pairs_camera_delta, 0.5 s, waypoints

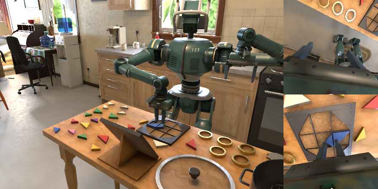R 97 137 1128, 1 93 36, -85 -18 50, 27. L 479 -80 1049, 1 93 36, -89 -16 43, 110. Base. Camera 590, -1 -93 -36

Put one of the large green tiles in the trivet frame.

R: position x=-174 y=-32 z=+90 rotation rx=-0.1 ry=-28.4 rz=-11.1 grip=+27 | L: position x=+0 y=+0 z=+0 | base forward=+0 left=+0 turn_left=+0.0
